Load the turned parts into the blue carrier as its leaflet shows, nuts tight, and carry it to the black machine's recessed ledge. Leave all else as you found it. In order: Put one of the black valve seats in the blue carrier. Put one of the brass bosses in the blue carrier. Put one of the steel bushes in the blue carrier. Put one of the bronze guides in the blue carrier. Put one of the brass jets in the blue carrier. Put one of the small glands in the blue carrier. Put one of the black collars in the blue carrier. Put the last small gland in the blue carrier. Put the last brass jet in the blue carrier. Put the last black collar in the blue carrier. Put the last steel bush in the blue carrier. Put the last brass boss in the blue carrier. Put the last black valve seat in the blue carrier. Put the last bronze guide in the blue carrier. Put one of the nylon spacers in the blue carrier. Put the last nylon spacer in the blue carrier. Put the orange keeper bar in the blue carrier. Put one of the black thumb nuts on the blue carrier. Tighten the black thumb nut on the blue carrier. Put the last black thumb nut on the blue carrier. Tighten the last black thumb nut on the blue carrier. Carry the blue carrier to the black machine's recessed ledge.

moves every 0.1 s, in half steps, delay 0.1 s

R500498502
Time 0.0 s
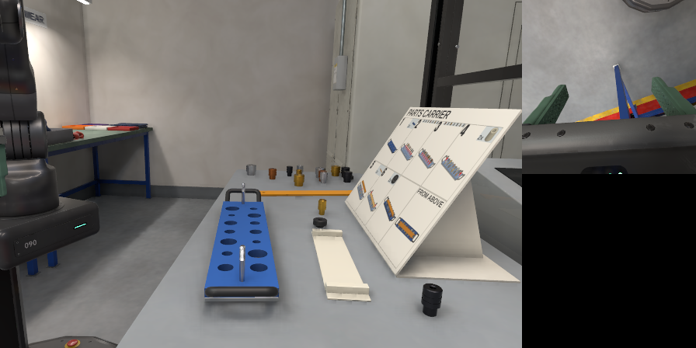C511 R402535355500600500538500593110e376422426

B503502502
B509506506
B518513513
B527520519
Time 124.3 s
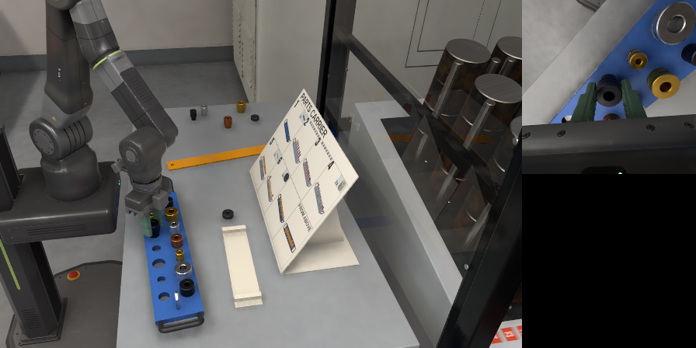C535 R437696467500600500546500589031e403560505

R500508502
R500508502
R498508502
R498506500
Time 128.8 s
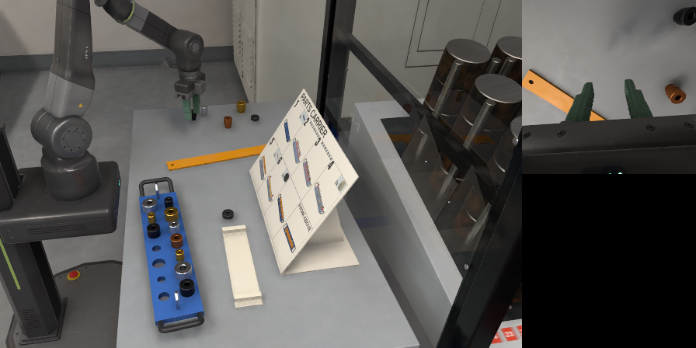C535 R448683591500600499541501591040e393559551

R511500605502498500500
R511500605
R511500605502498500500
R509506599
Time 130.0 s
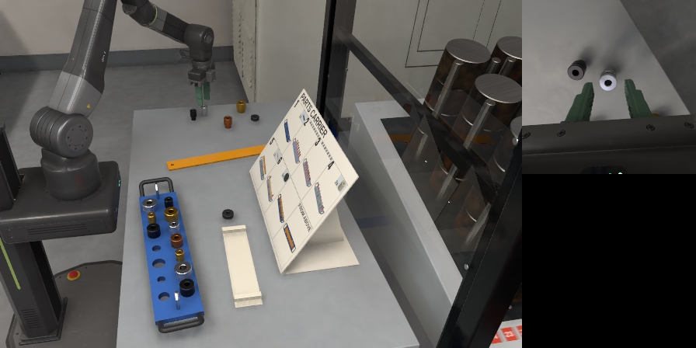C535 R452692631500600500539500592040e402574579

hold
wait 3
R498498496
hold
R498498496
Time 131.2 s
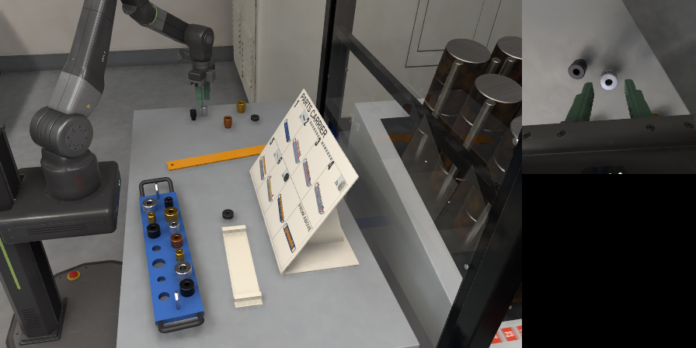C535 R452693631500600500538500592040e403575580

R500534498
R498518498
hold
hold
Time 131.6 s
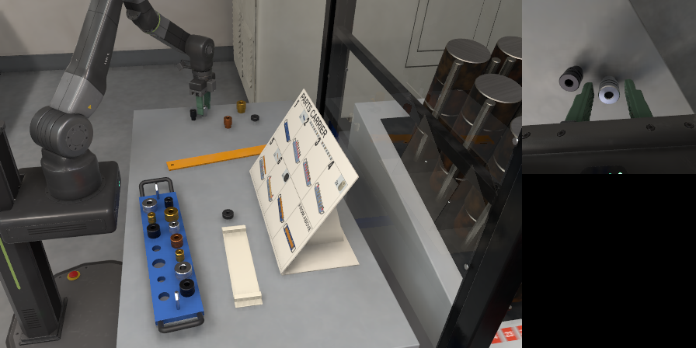C535 R452701631500600500538500592040e405578583

hold
R500498498500500500460
hold
hold
hold
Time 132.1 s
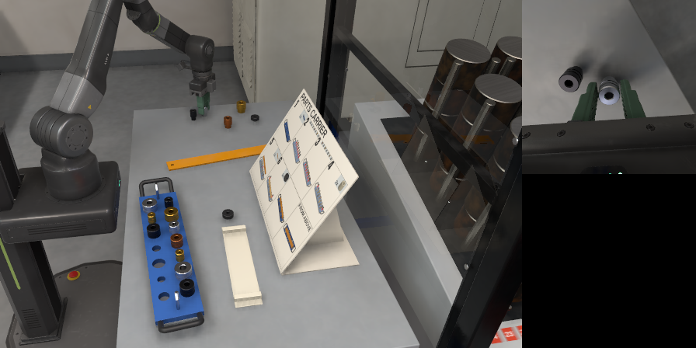C535 R452701631500600500538500592025e405578583

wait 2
R498484498
R498460498
R497434486
R497418468
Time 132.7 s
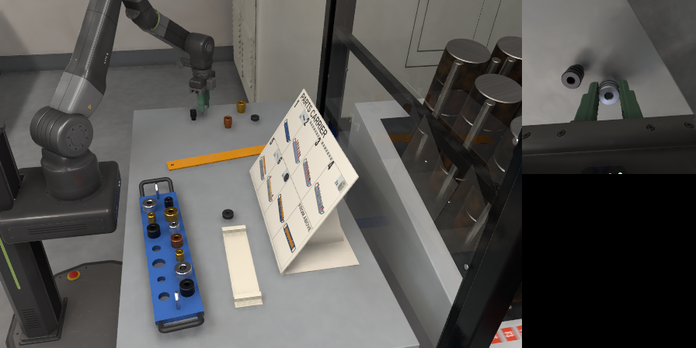C535 R452698631500600500538500592025e404577582

R495426439
R493452413500502500500
R491478397
R491492391
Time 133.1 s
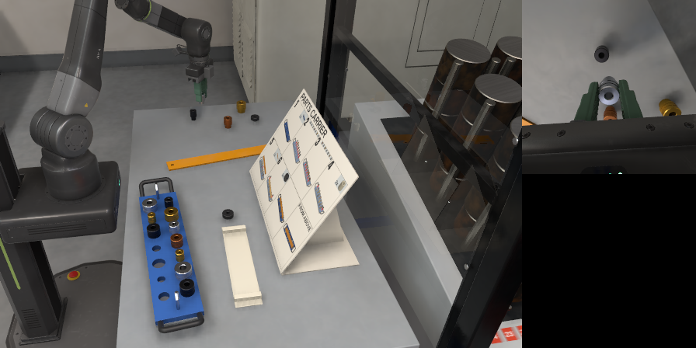C535 R451684619500600500539500592025e399567568

R492498389
R491498391
R489498391
R490498389
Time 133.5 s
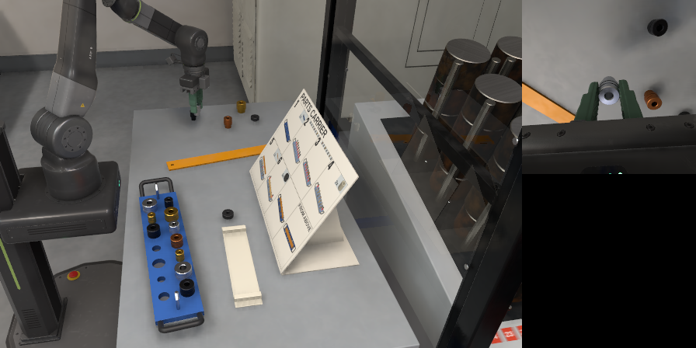C535 R450683595500600500539500592025e395561555

R492498389
R491498391
R491498391498502500500
R491498391
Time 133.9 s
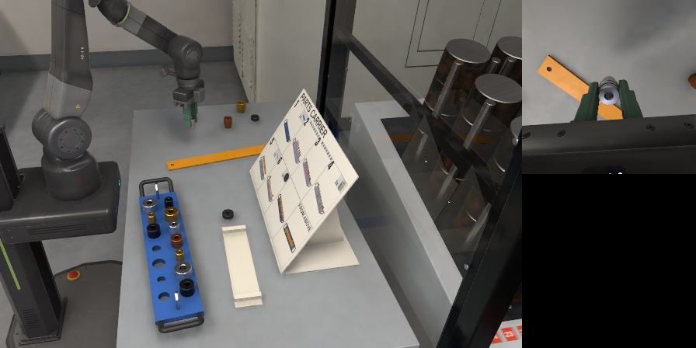C535 R448683572500600501539499592025e391557543

R491498391
R491500391
R491500391
R492498389
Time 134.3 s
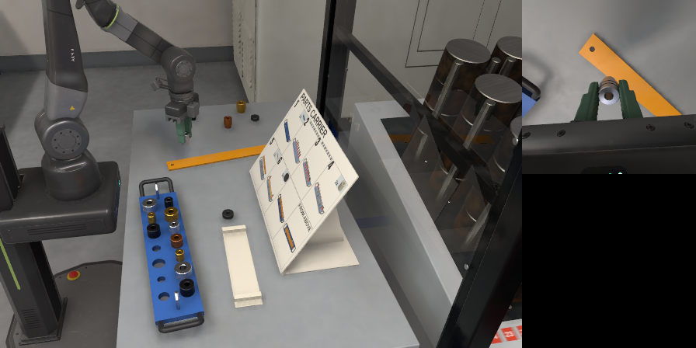C535 R446683548500600500540500592025e386555533

R494498389
R493498391498502500500
R493500391
R493500391
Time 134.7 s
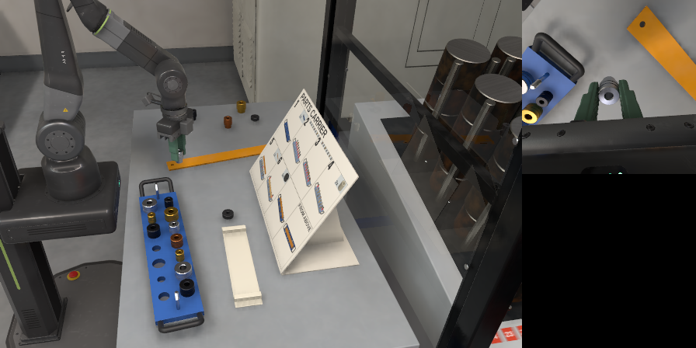C535 R444683525500600501541499591025e384554527

R493500391
R493498391
R493498391
R494498389
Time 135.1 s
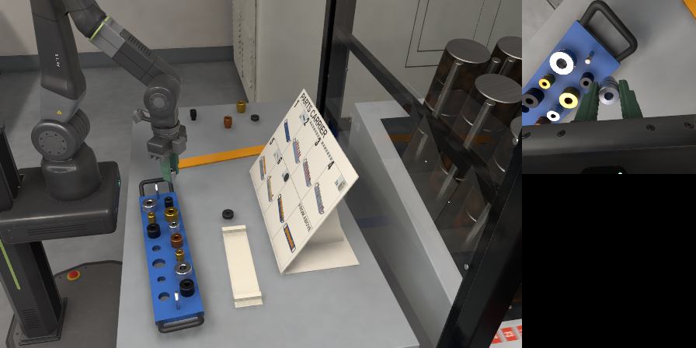C535 R443683502500600501541499591025e386554522

R494500389498502500500
R494500389
R493500391
R493502391
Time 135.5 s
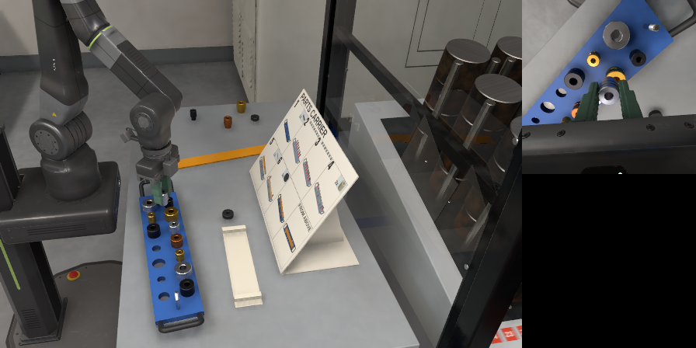C535 R441683478501600501542499591025e391556515

R494516403
R495536423
R496548449
R500546474
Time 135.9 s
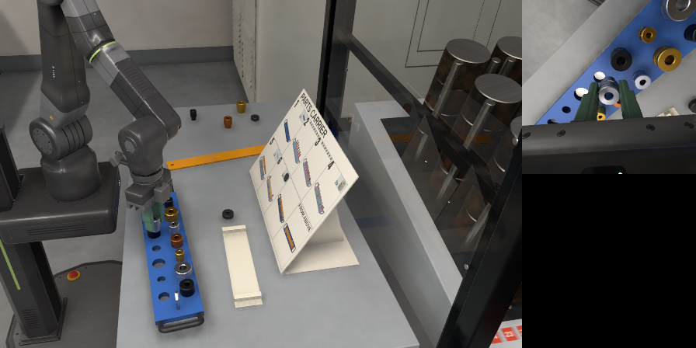C535 R440687458500600501542499591025e399559504

R501532492
R500514500500500500500
hold
hold
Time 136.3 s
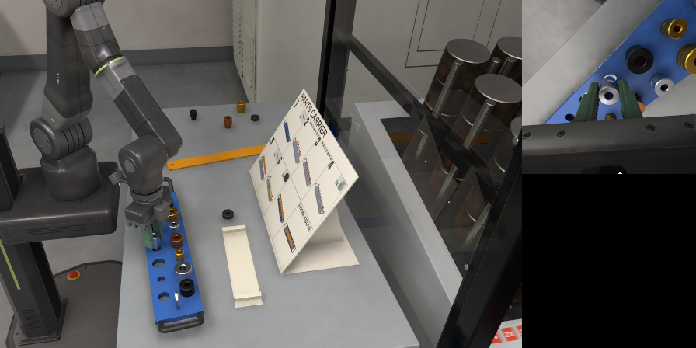C535 R440694454500600500542500591025e405562499

hold
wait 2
R499498506
hold
hold
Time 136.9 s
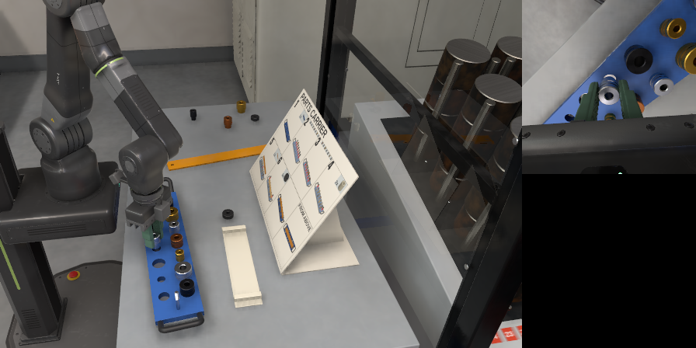C535 R440694455500600500542500591025e405562499

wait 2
R500502500
R502504500
R502506502
R500508502
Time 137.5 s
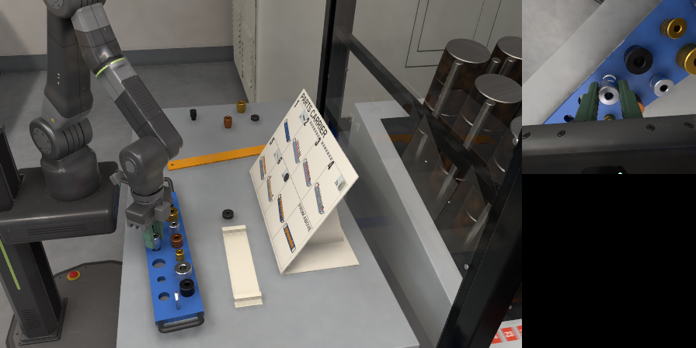C535 R440695454500600500542500591025e405562499

R498510502
R498508502
R498508502
R500508502
